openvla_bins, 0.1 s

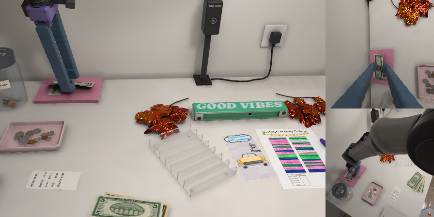R -317 -101 1031, -1 58 81, -7 81 -58, 30. Camera 1330, 3 -81 -58

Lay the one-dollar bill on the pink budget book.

128 128 128 126 129 129 40
